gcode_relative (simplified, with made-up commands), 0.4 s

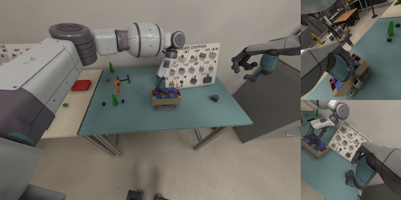R 614 -297 300, 0 0 -100, 90 43 0, 13, tips 24 34 133, 26 82 135, 9 54 93. L 676 33 129, -2 0 -100, 99 -14 -2, 13, tips 22 -41 152, 34 -73 154, 9 -76 153. Base. Head 11 51. Camera 202 15 562, 62 12 -77, 18 -98 0

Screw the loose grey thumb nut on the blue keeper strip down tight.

T1 G91 G1 X0.0 Y0.0 Z0.0 A0.0 B0.0 C0.0 S13.9
T2 G91 G1 X-0.4 Y-0.3 Z0.1 A-0.1 B-0.1 C0.5 S1.5
T2 M100 (thumb) -0.9 14.6 4.9
T2 M100 (index) 1.6 -5.9 2.2
T2 M100 (middle) 0.1 -4.9 2.3
